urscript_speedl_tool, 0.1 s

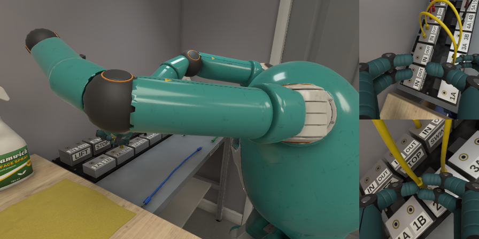R -241 322 675, -47 63 62, 88 32 34, 0, tips 0 -9 130, 12 12 131, -12 5 130. L -314 165 657, -3 70 71, 94 27 -22, 16, tips 0 17 129, 12 -16 131, -12 -16 131. Base. Camera 1262, 1 33 94, 100 -3 0

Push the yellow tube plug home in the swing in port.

speedl(in_tool([-0.019, 0.009, 0.017, 0.00, 0.00, 0.00]), a=5) # right
rq_move(255) # right
set_thumb([0.000, 0.000, 0.000]) # right
set_index([0.000, 0.000, 0.000]) # right
set_middle([0.000, 0.000, 0.000]) # right
speedl(in_tool([0.000, 0.000, 0.000, 0.00, 0.00, 0.00]), a=5) # left
rq_move(223) # left
set_thumb([0.000, 0.000, 0.000]) # left
set_index([0.000, 0.000, 0.000]) # left
set_middle([0.000, 0.000, 0.000]) # left
set_base([0.000, 0.000, 0.00])
